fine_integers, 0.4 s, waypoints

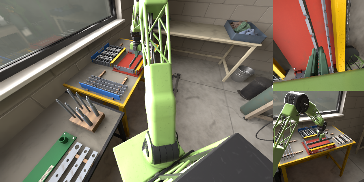R 825 -258 80, 0 0 -100, -73 -68 0, 5. Base. Camera 10 159 627, 58 -30 -76, -46 -89 0
82544,-25780,8014,28783,-12527,-33,470,0,0,0

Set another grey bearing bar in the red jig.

82829,-26475,7484,28594,-12998,-23,0,-7,16,1
